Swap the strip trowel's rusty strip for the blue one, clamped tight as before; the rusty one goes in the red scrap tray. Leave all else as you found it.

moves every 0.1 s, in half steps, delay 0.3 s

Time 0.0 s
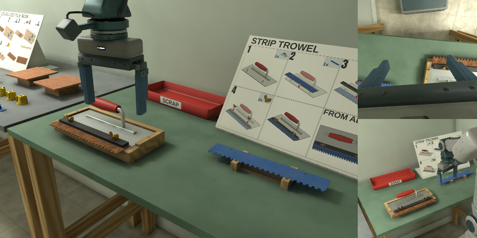C524 R469552383500600500410500543110e415475317

hold
B503500494
B510500480
B520499460
R504502501 B528499444
B533498435
B533498436
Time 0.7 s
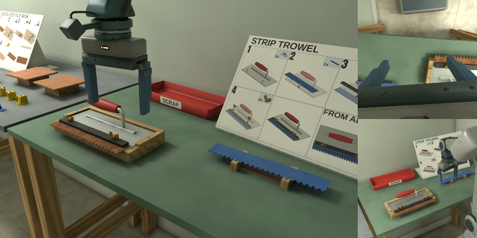C524 R474552384500600500412500548110e417475320

B529498442
B522499458
B512500478
R498498500
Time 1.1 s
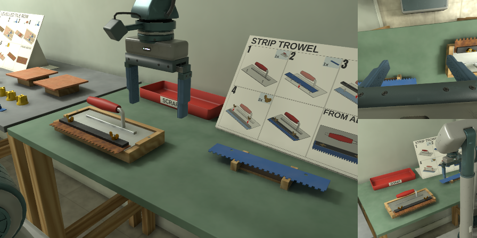C524 R494553383500600500422500563110e425475331

R496498499
hold
hold
hold
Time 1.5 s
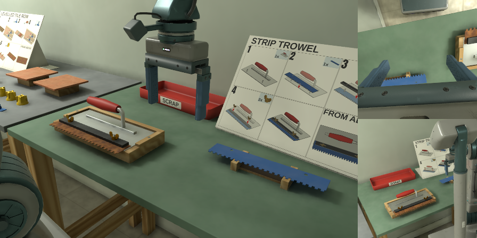C524 R498552382500600500425500566110e428475333

R498500502500500500496
R483506515
R465512532500498500490
R438514553
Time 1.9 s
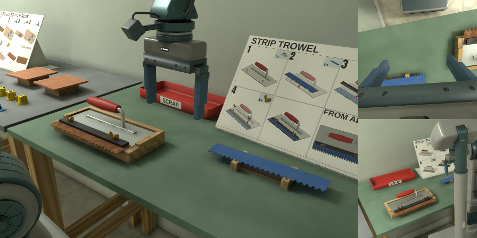C524 R498552382500600500424500565106e427475333

R418514571500496500490
R406514583
R401516586500496500489
R401516586502496500500
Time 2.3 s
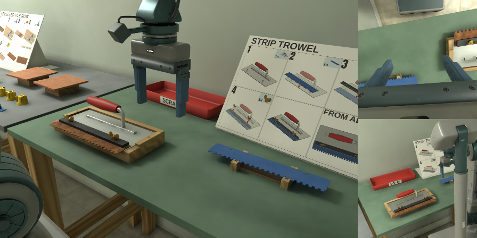C524 R486555392500600500423500564086e426475332

R401516586502496500490
R403518587502496502500
R401522588500496502490
R398524590500496500500
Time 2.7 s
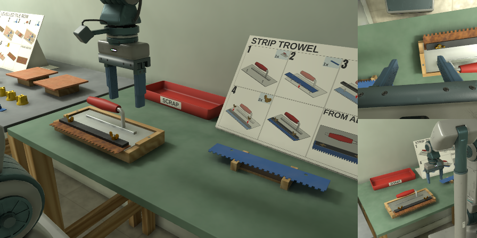C524 R466558410501600500422500562065e427475335

R396524591502496500491
R398520590502496500500
R407516585502496502496
R429512567
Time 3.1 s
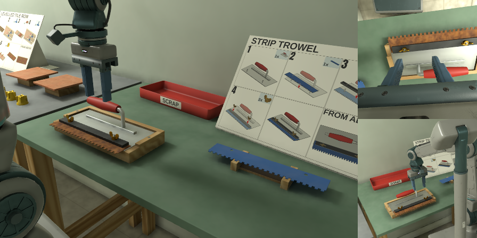C524 R445563428501600500420501560046e434475346

R454508546
R477504522502498500500
hold
R500500500
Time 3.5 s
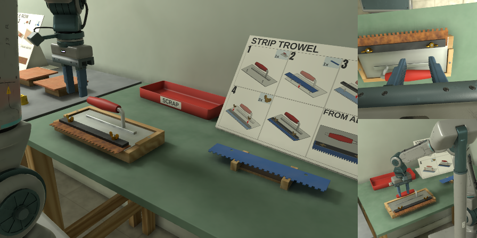C524 R430566442500600500419500559042e439477359

hold
R500500500500504500500
R498504500500520500500
R496510501500544500500
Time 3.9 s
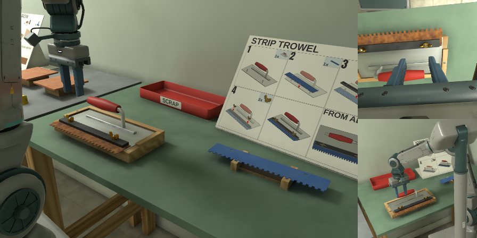C524 R429566443500600500418500558042e439478360

R493518505500574500500
R489524506500598500500
R487528505500612500500
R487528505500618500500
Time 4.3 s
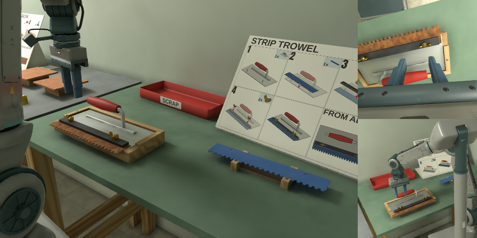C524 R428568443500600500439500579042e438478361

R487526505500616500500
R487524505500610500500
R489520504500586500500
R492514500502560500500
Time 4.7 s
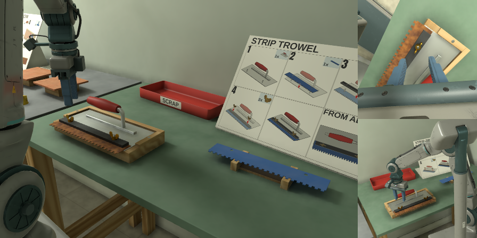C524 R425573444500600500515500599042e437479365

R496506499502532500500
hold
hold
hold
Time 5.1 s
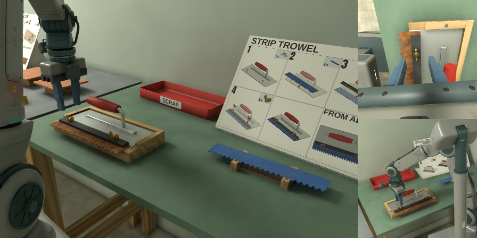C524 R424577445500600500558500581042e436479366

R496516499
R496534499
R496546499
R498544500
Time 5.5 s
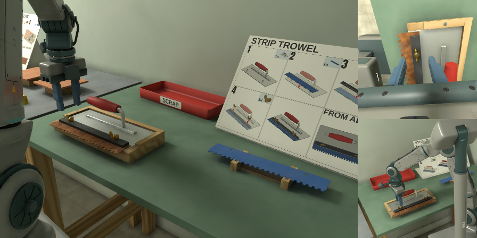C524 R423577445500600501559499581042e436479367

R498532500
R500516500
R500506500
hold
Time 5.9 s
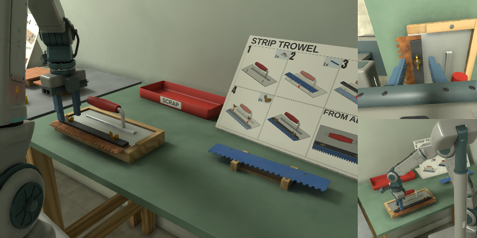C524 R423586445500600500558500581042e437481371

hold
R500498500500502500465
hold
hold
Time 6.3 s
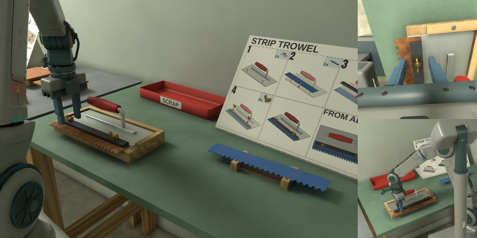C524 R423587445500600500558500581042e437481371

hold
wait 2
R500500498500450500500
R500500498500400500500
R500500498500374500500
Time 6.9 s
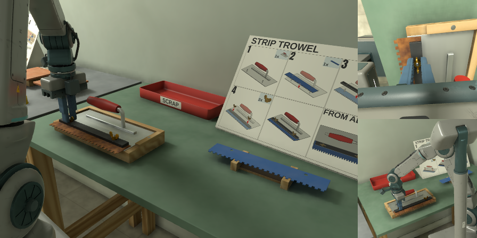C524 R423587445500600500559500581013e437481371

R502502498500374500500e525504505
R502502500498372500500
R502502500498372500500
R502500502500374500500
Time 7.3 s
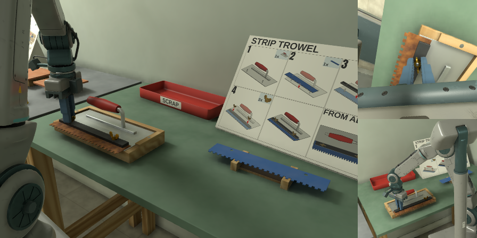C524 R423587444500600500496500600013e440481371

R502500502500374500500
R502500502500374500500
R502500502500372500500
R500500502500372500500e535510507
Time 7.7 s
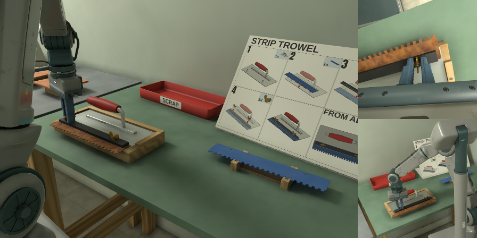C524 R423587444500600500419500559013e444482372

R500500502500374502500
R497500504500374502500
R498500502500374502500
R498500502500372502500
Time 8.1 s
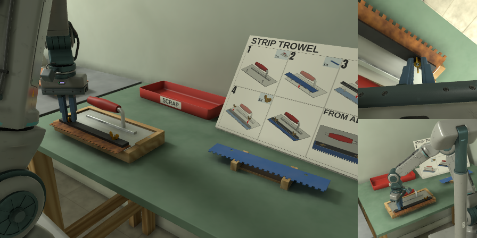C524 R423587444501600499404500474013e451484373

R498500502500372502500e551520512
R498500500500374502500e556524515
R496500499500382502529e554526515
R496500499500422502500e536520511
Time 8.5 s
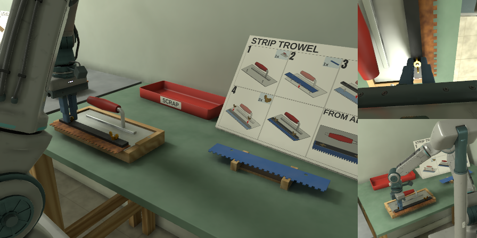C524 R424586444501600499461499408013e459487376

R500500500
hold
R500500500500510500500
R500500500500550500500
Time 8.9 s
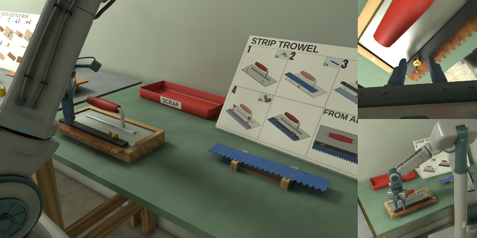C524 R423586444500600499527499404042e467491378

R500500500500596500500
R500498500500620500500
R500500500500626500500
R500500500500626498500
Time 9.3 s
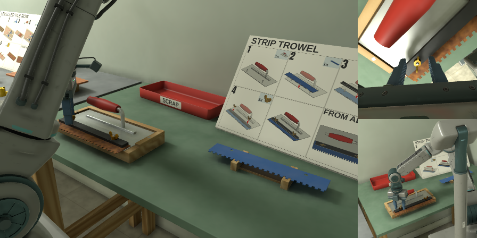C524 R423587445500600499505499400042e462488376

R500498500500626498500e461486490
R498498498500626500500e467488491
R500500498500626500500e469490492
R500500500500626500500e469492494
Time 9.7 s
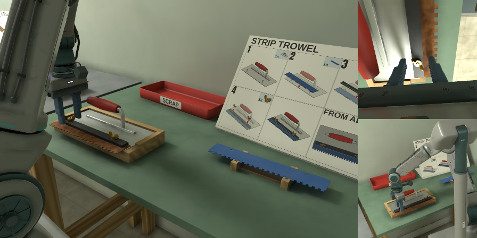C524 R423587444500600499425500433042e452484374

R500500502500626500500e473494494
R500500500500626500500e475494495
R500500500500626500500e476494495
R500500500500626500500e478496496
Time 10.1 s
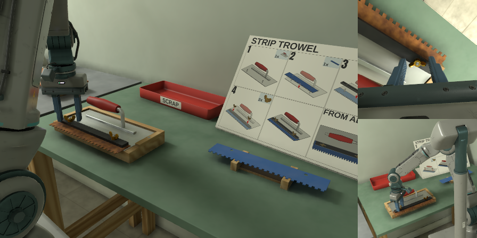C524 R423586444500600500401500517042e446483373

R500500500500610500466
R500500498500526500500
R500498498500436500500
R500498500500384500500
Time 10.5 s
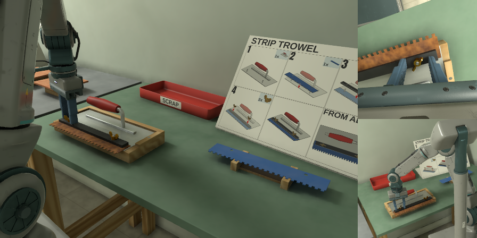C524 R423587445500600500451500587042e442482372

R500498500500374500500
R502498500500372500500
R502498500500372500500e531506506
R502498500500374500500
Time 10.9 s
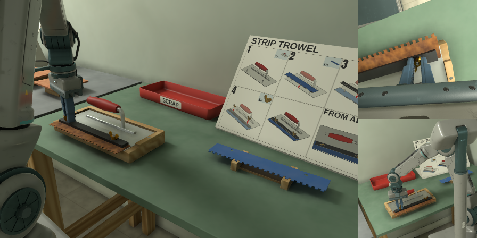C524 R423586444500600500419500559012e444482372

R500500500500374500500
R500500498500374500500
R498500498500374500500
R498500498500374500500e547516509
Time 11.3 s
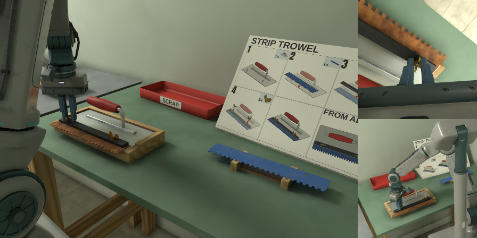C524 R423586444500600500404500474012e450484373

R500500498500374500500
R500500500498374502500
R502498500498382502530
R502498500500422500500
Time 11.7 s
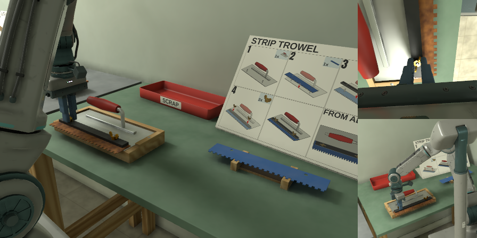C524 R423586444501600500461500408012e459487375

hold
hold
hold
hold
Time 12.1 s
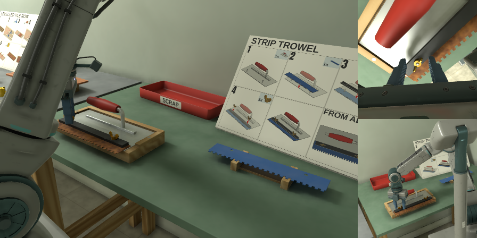C524 R424586444501600500527500404042e466490377

hold
R498500500500550502500
R498500500500598502500
R498500500500624500500
R500500500500626500500
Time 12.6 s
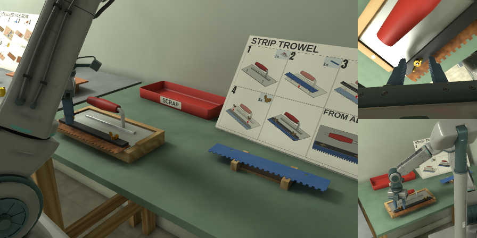C524 R423586444500600500525500403042e464489377

R502500500500626500500e459486490
R500500498500626500500e465488493
R500500500500626500500e467490493
R500500500500626500500
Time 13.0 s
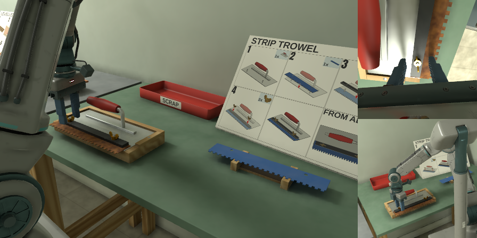C524 R423586444500600500442500419042e454485374

R500500500498626500500
R500500500498626500500
R500498500500626500500
R500498500500626500500
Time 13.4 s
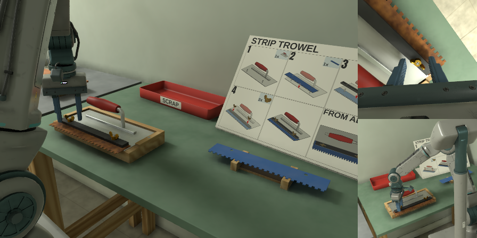C524 R423586444500600500400500494042e447483373

R502500500500626500500
R502500502500610500465
R500500500500526500500
R498498500500436500500
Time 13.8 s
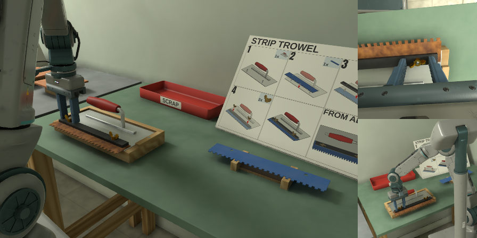C524 R423586444499600499433500575042e442482372

R498500500500384500500e524504503
R498500498500372500500e528504504
R500500498500372500500e528506504
R500500498500372500500e528506504
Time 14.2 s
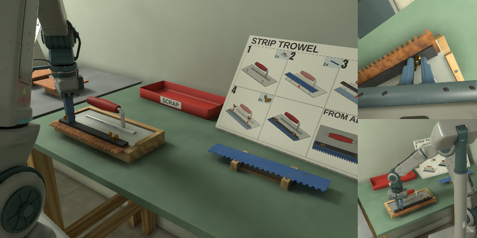C524 R423586445500600500435500576012e443482372

R500500500500374500500e531508506
R500500498500374500500
R500500498500374500500
R502500498500374500500
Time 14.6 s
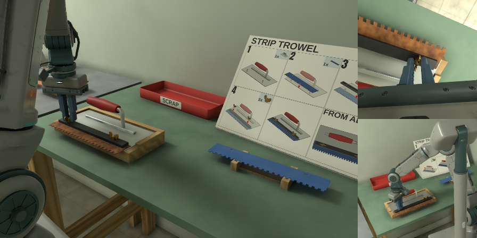C524 R423586444500600500400500495012e449483373

R502500498500374500500
R502500500500374500500e549520512
R502500500500372500500e554524515
R502498500500382500530e554526515
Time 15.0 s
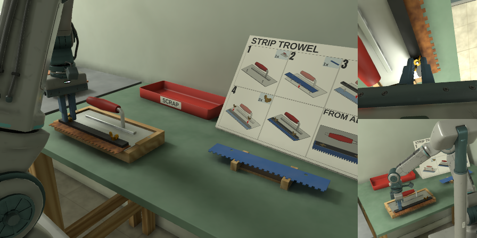C524 R423586444500600500441500419012e456485374

R502498500500424500500e534516511
R500498500500470500500
hold
R500498500500500500500
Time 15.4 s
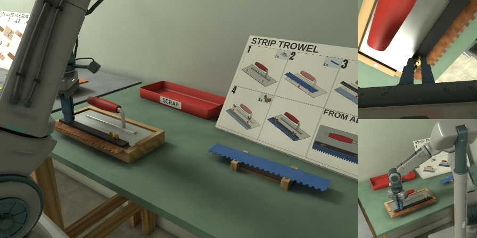C524 R423586444500600500521500402012e466490377

hold
R500500500500508500500
R500502500500550500500
R500502500500596500500
